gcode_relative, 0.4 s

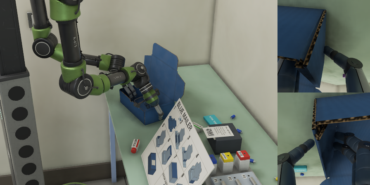R 487 -147 37, 34 7 -94, -8 100 4, 37, tips 0 -27 144, 12 29 146, -12 26 146. L 470 96 22, 42 -12 -90, 1 99 -13, 3, tips 0 6 143, 12 -14 146, -12 -14 146. Base. Camera -297 -1551 1043, 39 79 -48, 90 -44 0

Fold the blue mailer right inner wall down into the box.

T1 G91 G1 X-0.2 Y-0.1 Z-0.3 A0.2 B-1.3 C-0.2 S18.3
T1 M100 (thumb) 0.0 3.7 -1.1
T1 M100 (index) 0.0 -3.5 -0.9
T1 M100 (middle) 0.0 -2.8 -1.1
T2 G91 G1 X0.0 Y0.0 Z0.0 A0.0 B0.0 C0.0 S0.0
T2 M100 (middle) 0.0 1.1 -1.1
